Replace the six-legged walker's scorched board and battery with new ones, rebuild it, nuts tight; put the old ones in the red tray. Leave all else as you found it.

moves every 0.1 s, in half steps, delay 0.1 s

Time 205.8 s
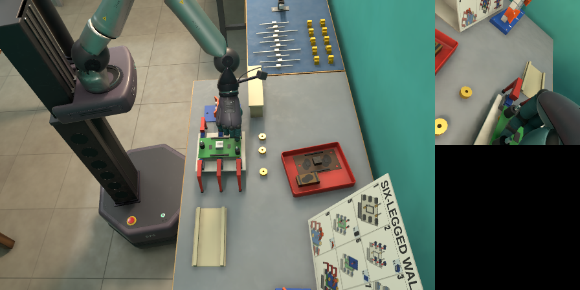C554 R492720416500600496497496400003t516535624i516559625m507545563r490543556l478542551e440609487

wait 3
Rt501506498i501493498
Rt500501500i500499500
Rt500498500i500502500
Rt500496500i500504500
R498502498t500493500i500506500m500500502r500499502l500499501
Ri499506499m500499505r500498503
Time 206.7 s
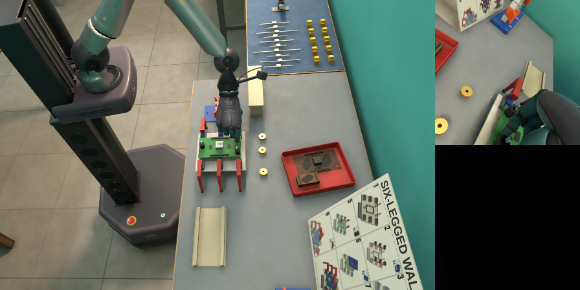C554 R492720416500600496497496400007t515532624i516562626m507545563r490543556l478542551e440609487

Rm500498508r500498507l501498505
Ri500501500m500499504r500500504l501499504
R498490498m500498504r500499503
R500472498m500499504r500500502l500500502
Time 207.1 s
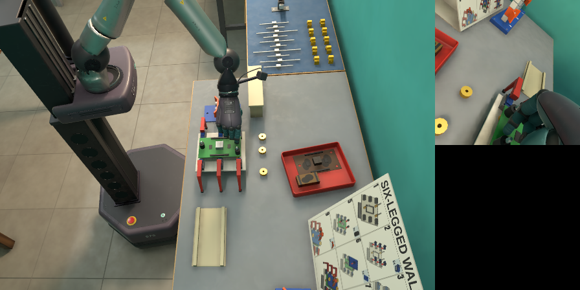C554 R492720416500600496497497400013t515527624i515568625m507544569r490542562l479540556e441609487

R497454504
R494440515r500500502l500500502
R485442538m499501501r500500502l500500502
R477458570502500500500m499501501e444464521
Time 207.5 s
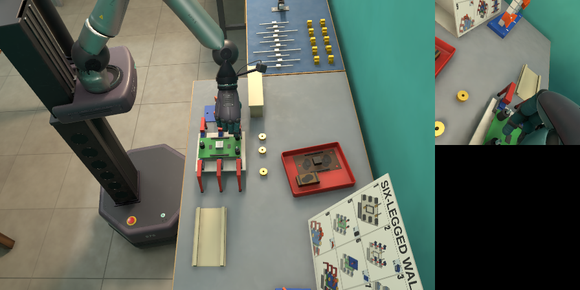C554 R492714417500600497497497400013t515527624i515567625m507542573r490541564l478540557e436605487

R470482597r500499501e446472533
R466504609504500501500r500499501l501500501
R464520612
R464534610
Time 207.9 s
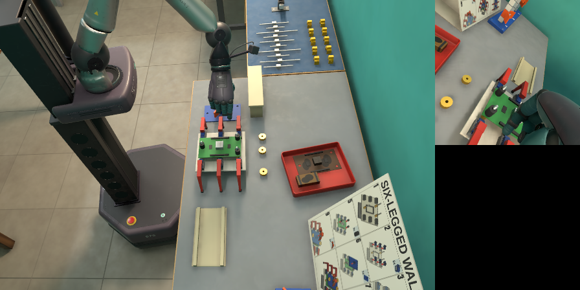C554 R487710434500600498497498400013t515527624i516567626m506543574r490540566l479540559e427599492

R463544606502500500500
R466552597504500499500
R470552583
R480548559
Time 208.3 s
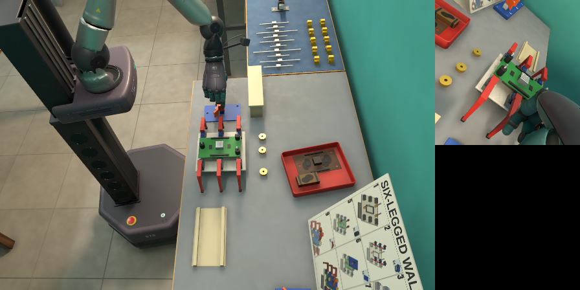C554 R481717453501600499497499400013t515527624i516567626m506543574r490540566l479540559e422601501

R485538538
R492522517
hold
hold
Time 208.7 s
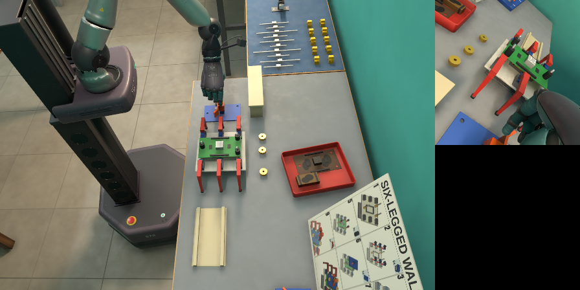C554 R479724460500600500497500400013t515527624i516567626m506543574r490540566l479540559e423604507

hold
R500514498t500496500i500504500
R500528498
R500538498
R500536498t500498500
